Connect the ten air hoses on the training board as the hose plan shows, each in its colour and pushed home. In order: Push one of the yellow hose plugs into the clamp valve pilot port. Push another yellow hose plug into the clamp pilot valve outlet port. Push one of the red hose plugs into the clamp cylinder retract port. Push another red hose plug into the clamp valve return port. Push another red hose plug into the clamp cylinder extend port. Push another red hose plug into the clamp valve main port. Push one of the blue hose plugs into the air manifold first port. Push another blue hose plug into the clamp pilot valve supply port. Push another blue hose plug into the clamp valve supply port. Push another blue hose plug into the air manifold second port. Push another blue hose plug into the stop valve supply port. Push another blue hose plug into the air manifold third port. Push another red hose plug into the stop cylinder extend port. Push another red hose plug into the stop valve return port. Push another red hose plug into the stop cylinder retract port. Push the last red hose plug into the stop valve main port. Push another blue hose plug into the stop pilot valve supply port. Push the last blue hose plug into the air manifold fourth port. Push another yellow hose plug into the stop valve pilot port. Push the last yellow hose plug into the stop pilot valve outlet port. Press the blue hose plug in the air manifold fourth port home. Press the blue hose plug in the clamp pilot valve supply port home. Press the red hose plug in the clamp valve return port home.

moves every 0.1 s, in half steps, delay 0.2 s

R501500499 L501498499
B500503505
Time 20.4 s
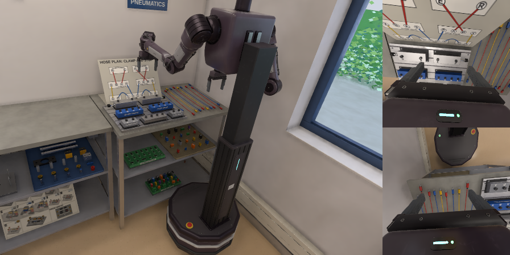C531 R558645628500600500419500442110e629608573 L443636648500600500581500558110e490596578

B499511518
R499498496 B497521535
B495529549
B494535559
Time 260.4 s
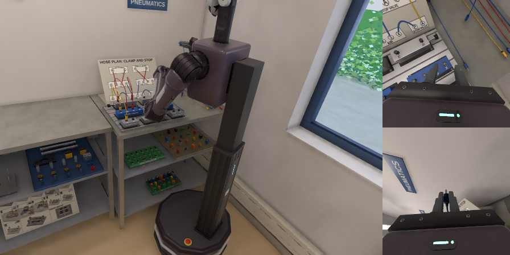C531 R491595707407501536513595529013e575636625 L486662621498582558600500502040e474639513

hold
hold
hold
hold
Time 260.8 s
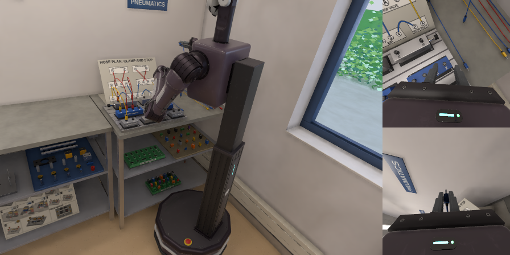C531 R491595707407501536513595529013e575636625 L486662621498582558600500502040e474639513

hold
hold
hold
hold
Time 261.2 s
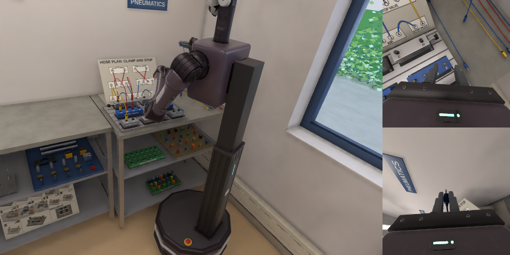C531 R491595707407501536513595529013e575636625 L486662621498582558600500502040e474639513

hold
R503496494
R506494492
R512490486
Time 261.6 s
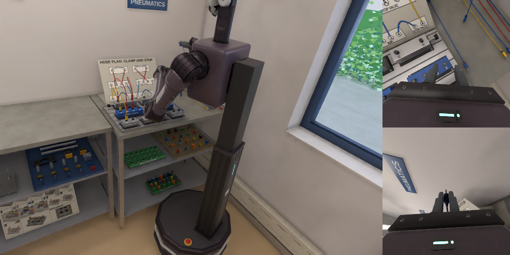C531 R491595707407501536513595529013e575636625 L486662621498582558600500502040e474639513

R518486484
R519482482
R519482482
R519484482
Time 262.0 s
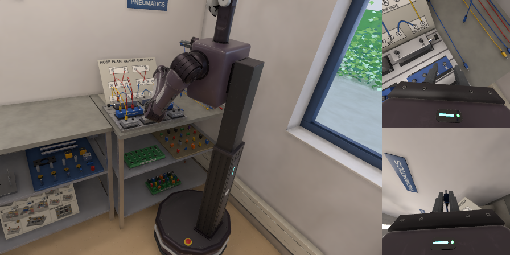C531 R493594705407501536513595529013e577636625 L486662621498582558600500502040e474639513

R518484481
R513488485
R510490491
R506488495
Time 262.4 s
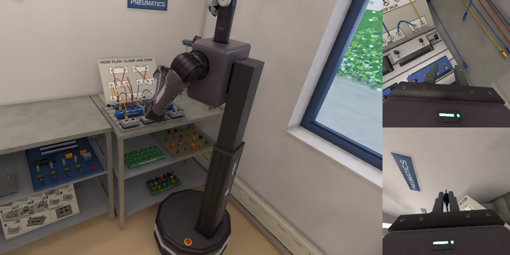C531 R497591702407501536513595529013e579636624 L486662621498582558600500502040e474639513

R500484494
R498482491
R496480490e490496509
R492478483
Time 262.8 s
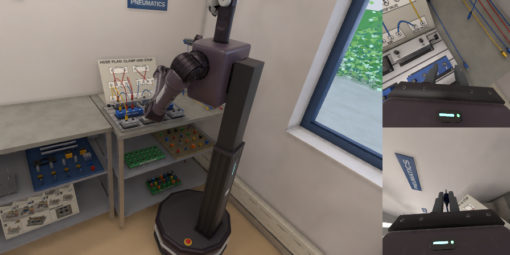C531 R498588701407501536512595529013e579636624 L486662622498582558600500502040e474639513

R487478477499500501500
R484480471
R482480465
R479478459
